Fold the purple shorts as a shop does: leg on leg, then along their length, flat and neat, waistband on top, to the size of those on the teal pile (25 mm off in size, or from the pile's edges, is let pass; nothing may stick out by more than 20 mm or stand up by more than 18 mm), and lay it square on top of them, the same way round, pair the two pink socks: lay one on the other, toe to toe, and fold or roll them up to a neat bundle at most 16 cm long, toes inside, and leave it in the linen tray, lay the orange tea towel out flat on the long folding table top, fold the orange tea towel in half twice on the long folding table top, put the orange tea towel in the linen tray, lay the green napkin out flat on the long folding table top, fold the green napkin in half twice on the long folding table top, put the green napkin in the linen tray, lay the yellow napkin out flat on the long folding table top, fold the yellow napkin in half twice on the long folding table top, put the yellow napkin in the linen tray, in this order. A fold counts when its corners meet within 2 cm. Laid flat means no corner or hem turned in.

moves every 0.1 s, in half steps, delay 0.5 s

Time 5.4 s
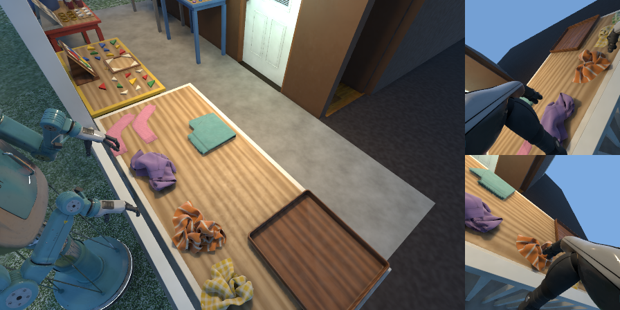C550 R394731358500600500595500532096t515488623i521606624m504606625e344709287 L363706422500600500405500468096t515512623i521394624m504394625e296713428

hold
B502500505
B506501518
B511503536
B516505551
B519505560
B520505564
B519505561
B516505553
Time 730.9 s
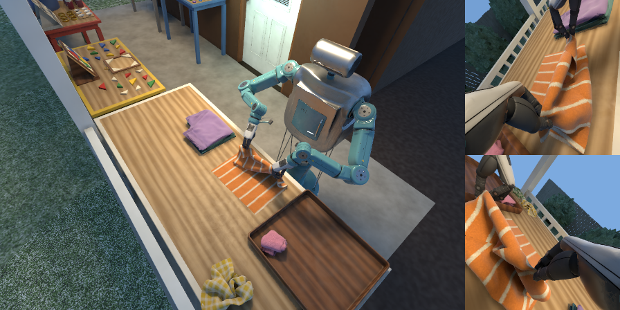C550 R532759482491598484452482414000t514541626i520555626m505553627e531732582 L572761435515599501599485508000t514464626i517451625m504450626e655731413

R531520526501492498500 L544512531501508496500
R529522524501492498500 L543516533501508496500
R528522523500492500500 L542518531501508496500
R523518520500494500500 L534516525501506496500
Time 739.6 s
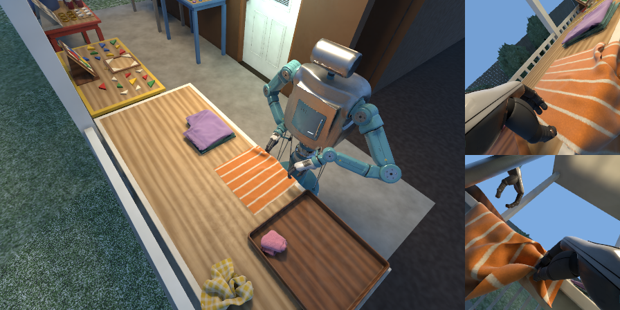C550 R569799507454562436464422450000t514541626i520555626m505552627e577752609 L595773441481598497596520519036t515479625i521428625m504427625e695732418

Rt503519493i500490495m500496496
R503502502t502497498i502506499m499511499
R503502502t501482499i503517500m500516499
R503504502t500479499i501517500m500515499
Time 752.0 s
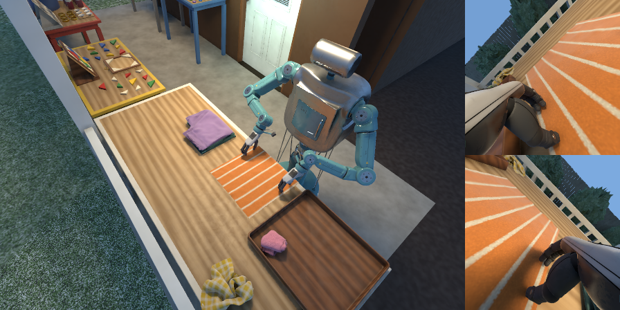C550 R536787496498600499420498440056t515511624i521582625m504582625e540743583 L584787432499600499580502560056t515489625i521418626m504418625e674746425

R500504500 L500506500
R500506500
R500508500t501500501 Lt500499500
hold
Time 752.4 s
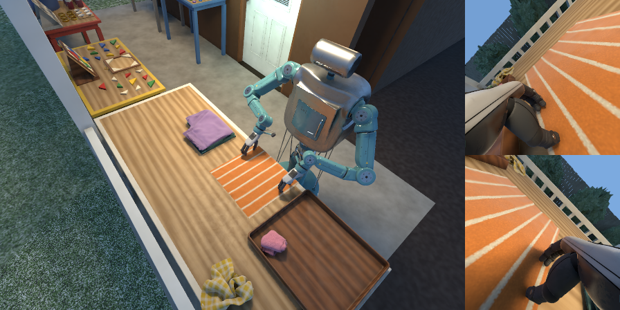C550 R536788496498600499420498440056t515511624i521582625m504582625e541743583 L584788432499600499580502560056t515489625i521418626m504418625e674746425

L500504500
hold
hold
R502506501t502500500
Lt501499500
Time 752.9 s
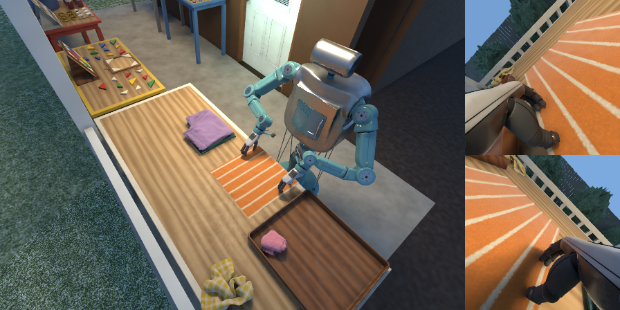C550 R536788496498600499420498440056t514511624i521582625m504582625e541743583 L584788432499600499580501560056t515489624i521418626m504418625e674746425

Rt502500500 L501506498
hold
R500504500
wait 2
Rt501505500i500495500m500495500 L500504500499500502500t500495500i500505500m500505500
R500506500
Ri500495500m500495500 L500506500i500505500m500505500
Ri500495500m500495500 Lt500495500i500505500m500505500
Rt500505500i500495500m500495500 Li500505500m500505500
Ri500495500m500495500 Li500506500m500505500
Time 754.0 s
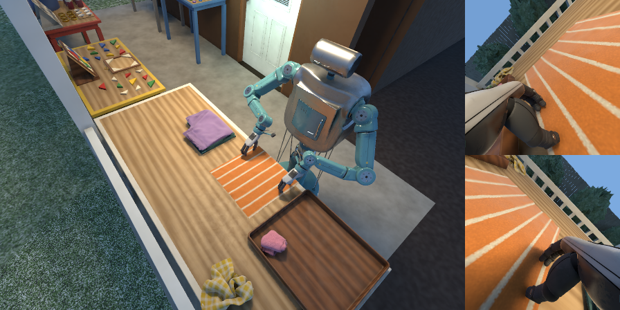C550 R536788496498600499420498440056t515512624i521582625m504582625e541743583 L584788432499600499580501560056t515489624i521418626m504418625e674746425

Ri500495500m500495500 Lt501495500i500506500m500505500
R498504499t501505500i500495500m500495500 L500504497i500506500m500505500
Rt501506500i500495500m500495500 Lt501494500i500506500m500505500
Rt501506500i500495500m500495500 Lt500494500i500506500m500505500
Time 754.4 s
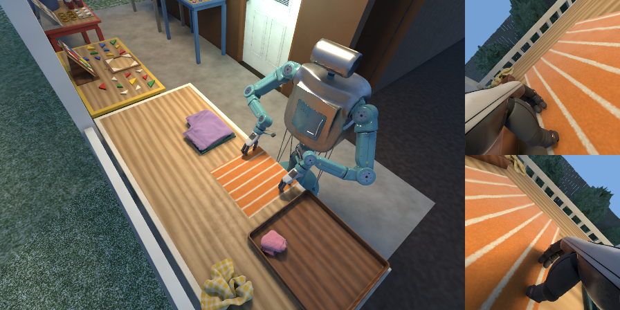C550 R536788496499600499420498440047t515513624i521575625m504575625e541743583 L584788432499600499580502560047t515487624i521425626m504425625e674746425

Rt501506500i500495500m500495500 Lt500494500i500506500m500505500
Rt501507500i500494500m500495500 L500506500t500494500i500506500m500505500
Rt500507500i500494500m500495500 Lt500493500i500506500m500505500
Rt500507500i500494500m500495500 Lt500493500i500506500m500505500
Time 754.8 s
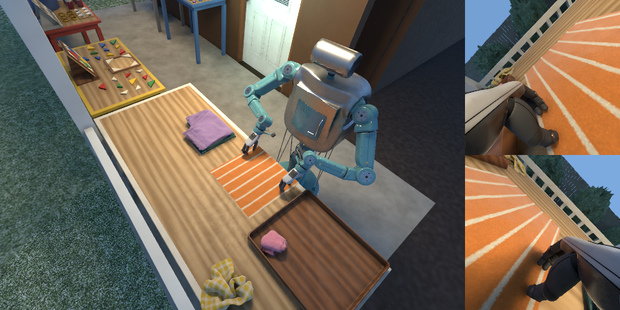C550 R536788496499600499420498440039t514515625i521569625m504569625e541743583 L584788432499600499580501560039t515486624i521432626m504431625e674746425

Rt500507500i500494500m500495500 Lt501492500i500507500m500505500
Rt500508500i500494500m500495500 L500506497t501492500i500507500m500505500
Rt501508500i500494500m500495500 Lt501491500i500507499m500505500
Rt501509499i500493499m500495500 Lt500491499i500508498m500505500
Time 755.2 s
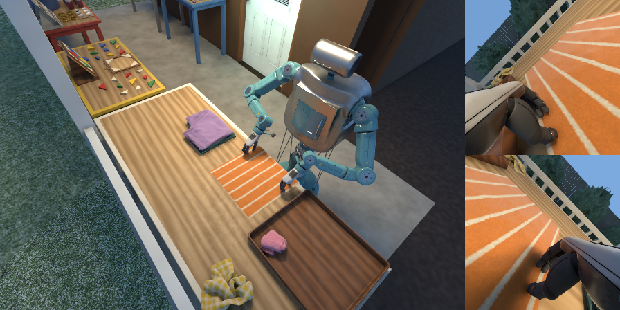C550 R536788496499600499420498440029t515519625i521562626m504562625e541743583 L584788432499600499580502560029t515482625i521440626m504437625e674746425

Rt501509499i500493499m500495500 Lt500494499m500505500
Rt500508500i500495499m500495500 Lt500497499m500506499
R500506500t500506500i500497499m500495500 Lm500506500
Rt500507499m500495499 Lt500490498i499505498m500502499
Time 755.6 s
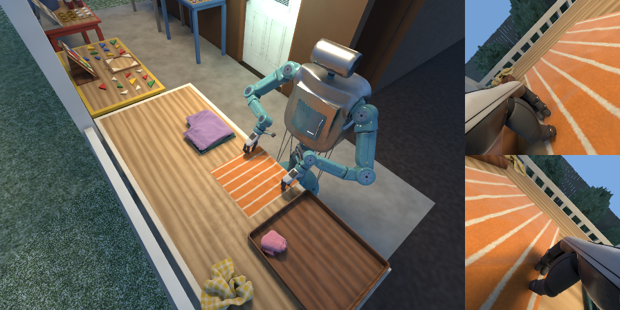C550 R536788496499600499420498440016t515525625i521555626m504556625e541743583 L584788432499600499580502560016t515476625i521446627m504444626e674746425

Rt501512497i499495498m500496498 Lt501480495i498512495m500503497
Rt502521493i499491496m500494497 Lt503471490i497517492m501506495
Rt503529488i498485492m501492496 Lt502473490i498517492
Lm500505498
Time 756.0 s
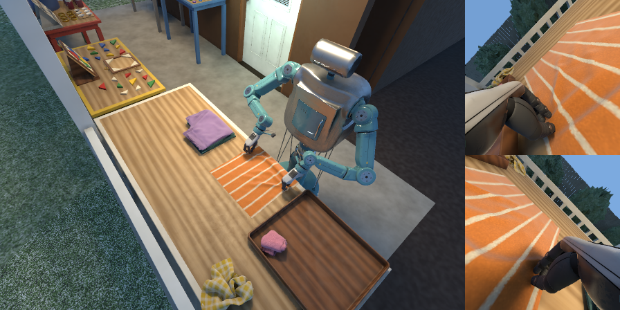C550 R536788496498600499420498440002t515532625i521548625m504550626e541743583 L583788432498600499580502560008t515474625i522450625m504450625e674746425

Rt504525489i496487493 Lt502474490m500505498
Li497517491m500505498
Ri497485492 Lm500505498
Lt502474490
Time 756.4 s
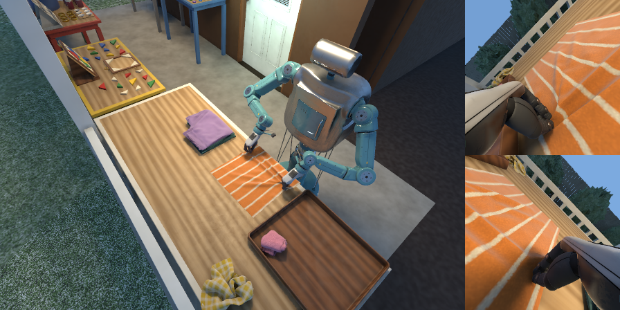C550 R536788496498600499420498440000t514538624i523544623m504545624e541743583 L583788432498600499580502560000t516467624i522453625m505454623e674746425

Ri497485492 Lt502474490m501505498
hold
hold
Lm500506497
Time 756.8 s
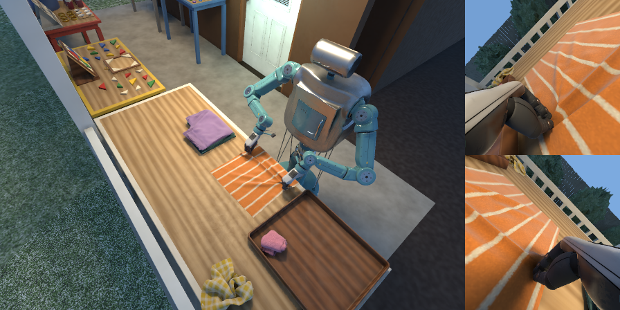C550 R536788496498600499420498440000t514539624i521545624m507545624e541743583 L583788432498600499580502560000t516466624i522452625m504455623e674746425

hold
hold
hold
Lm501505497
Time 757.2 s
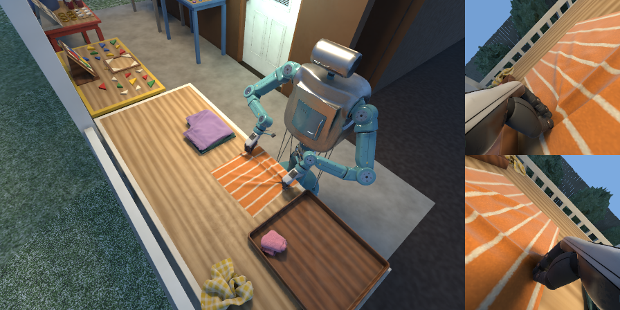C550 R536788496498600499420498440000t514539624i521545624m507545624e541743583 L583788432498600499580502560000t517466624i522452625m505455624e674746425

hold
hold
hold
hold
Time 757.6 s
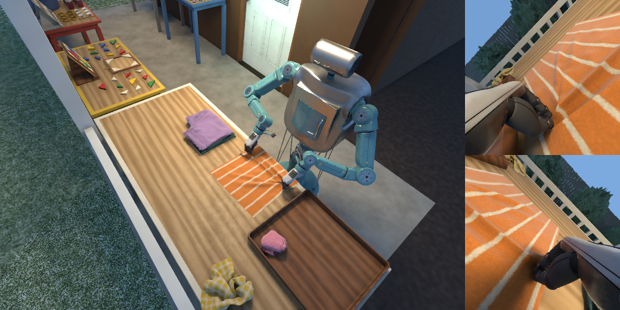C550 R536788496498600499420498440000t514539624i521545624m507545624e541743583 L583788432498600499580502560000t517466624i522452625m504456623e674746425

hold
hold
hold
hold
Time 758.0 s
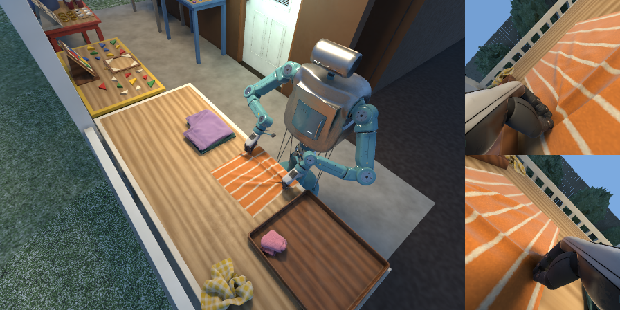C550 R536788496498600499420498440000t514539624i521545624m507545624e541743583 L583788432498600499580502560000t517466624i522451625m505456624e674746425

hold
hold
hold
hold
Re494492498
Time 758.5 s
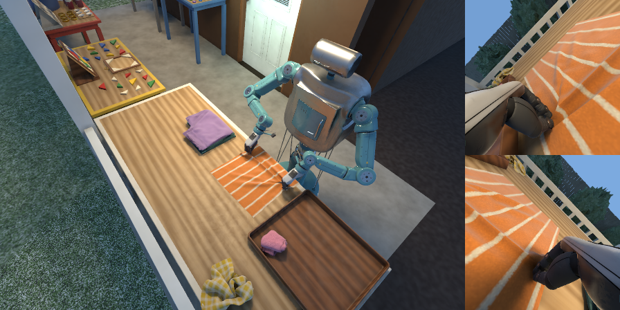C550 R536788496498600499420498440000t514539624i521545624m507545624e541743583 L583788432498600499580502560000t517466624i522451625m505456624e674746425

Re475472494
Re457456487
Re452448484
Re456446479
Re460444477
Re462446474
Re464446471
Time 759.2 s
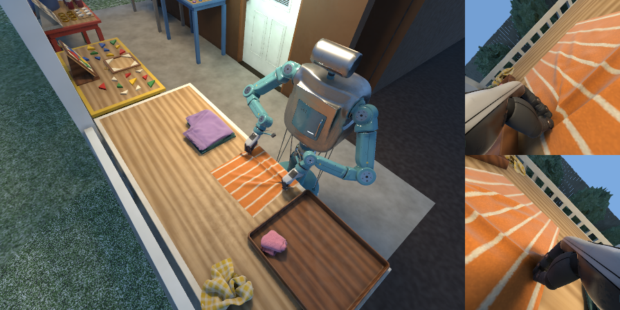C550 R536788496498600499420498440000t514539624i521545624m507545624e536738582 L583788432498600499580502560000t517466624i522451625m505456624e674746425

Re470444467
Re472442464
Re477442460
Re480442457
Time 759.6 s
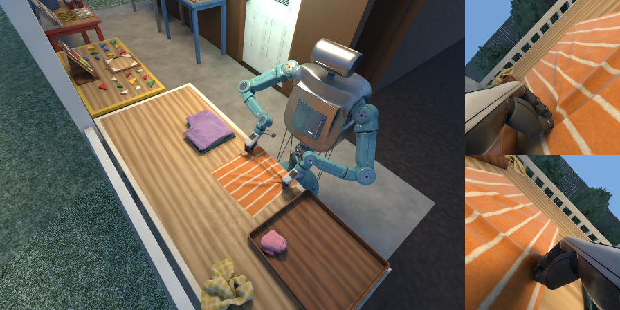C550 R536788496498600498420497440000t514539624i521545624m507545624e527727577 L583788432498600499580502560000t517466624i522451625m505456624e674746425

Re483440452
Re487440448
Re493442447
R499504502502508501500 L500504500500508500500
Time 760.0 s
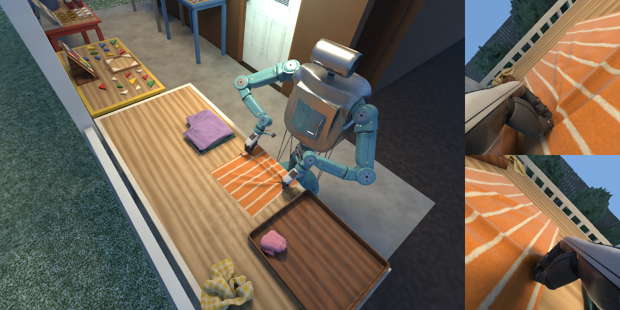C550 R536788496498600498420497440000t514539624i521545624m507545624e521715570 L583788432498600499580502560000t517466624i522451625m505456624e674746425

R500504500500518500500 L502504501500518500500
R500504500500528500500 L502504501500528497500
R500504500500534500500 L503504500500534497500
R500504500500538500500 L501504498500538500500
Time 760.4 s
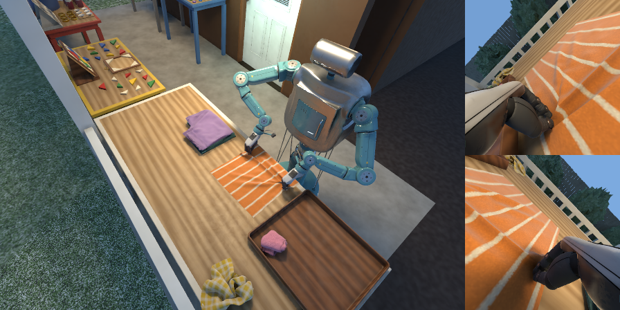C550 R536788496498600498420497440000t514539624i521545624m507545624e518703561 L583788432498600499580502560000t517466624i522451625m505456624e674747425

R500502500498540499500 L501504498500540500500
R500502500498540499500e511518476 L501502498498540499500
R500502500500540500500 L501504498498540499500
R500500500500540500500 L500504497500540500500
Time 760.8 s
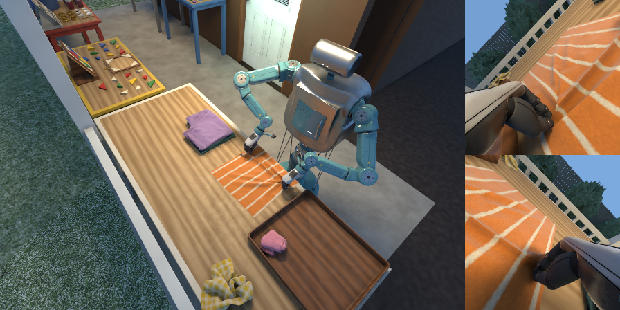C550 R536788496498600499412497452000t514539624i521545624m507545624e519705557 L583788432499600498588502548000t517466624i522451625m505456624e676743422

R500500500500540500500 L501502496501540498500
R500500500498540499500 L502502497500540497500
R500500500497540500500e510516480 L501502498498540499500
R500500500500538500500 L500502500498540499500
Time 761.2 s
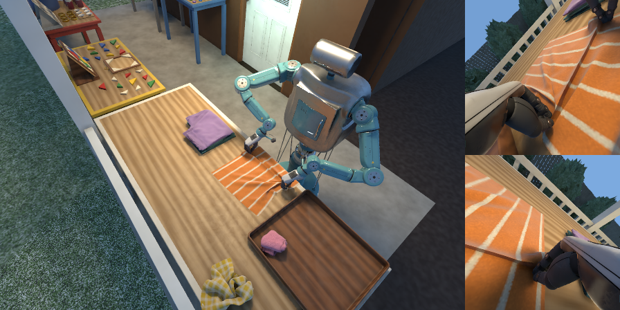C550 R536788496498600498402498479000t514539624i521545624m507545624e521709552 L584788432499600498598502522000t517466624i522451625m505456624e678737417

R498498499500538500500 L498502499500540500500
R498498499500540500500 L500500497500540500500
R500500500498540499500 L501500498500540500500
R500500500498538499500 L500500500500540497500
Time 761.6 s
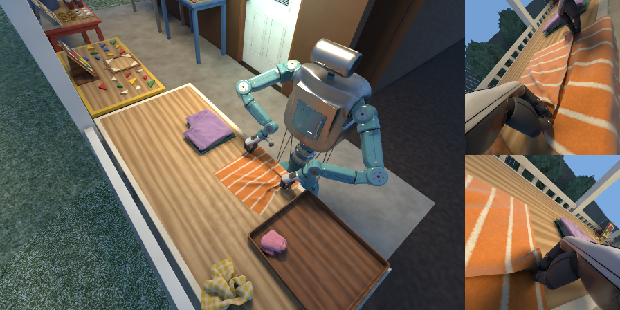C550 R536788496498600498400499508000t514539624i521545624m507545624e524713548 L584788432499600498600501493000t517466624i522451625m505456623e678732413

R500500500500538500500e511512486 L500500500500540497500
R499500502500538500500 L500500500500540500500
R500500500498538499500 L500500500500540500500
R502500501497540500500 L499500502498540499500
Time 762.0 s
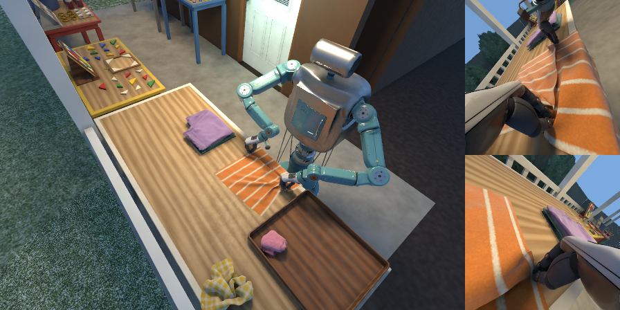C550 R536788496498600498407499536000t514539624i521545624m507545624e526717545 L584788432499600497594500465000t518466624i522451625m505456623e675728410

R500500500500540500500 L499500502498540499500
R500500500500538500500 L500498500498540499500
R498500499498532499500 L501500498498540499500
R498500499498520499500t503523490i498490494m498498497 L500500500498538499500
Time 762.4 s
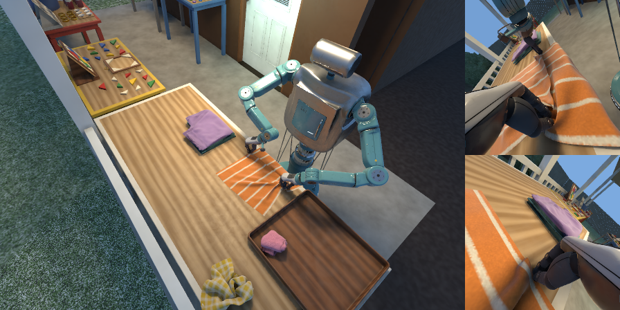C550 R536788496498600498420500560000t514539624i521545624m507545624e528720543 L584788432499600498580500440000t518465624i522451625m505456623e671726409

R497500498500508500500 L499500502500538500500
R498502499500502500500t504524489i498488493m498497496 L500500500501526498500i496519491
Rm499495497
Ri498486493
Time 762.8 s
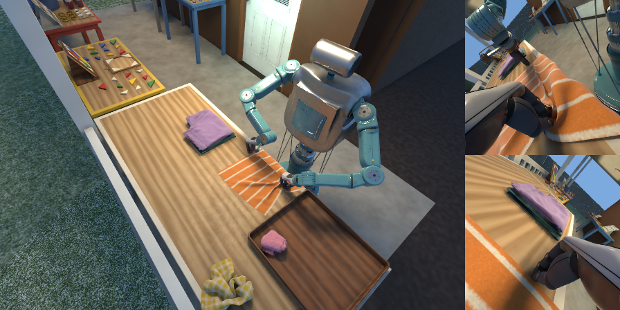C550 R536788496497600498440500580000t514539624i521545624m507545624e530723541 L584788432499600497560498420000t518465624i522451625m505456623e665727409

Lt501474489
hold
hold
Ri498486493
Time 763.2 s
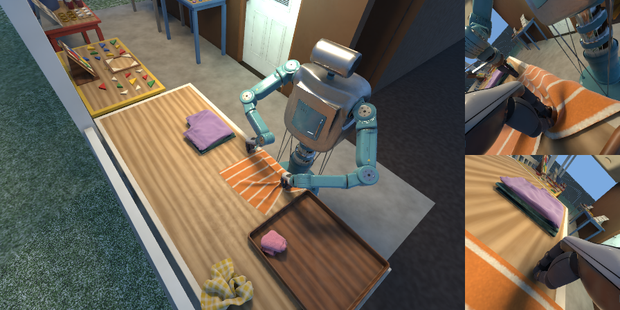C550 R536788496498600497445501584000t514542623i521547624m504547623e531723541 L584787432499600497541498409000t518465624i522452625m505456623e661727409

hold
hold
hold
hold
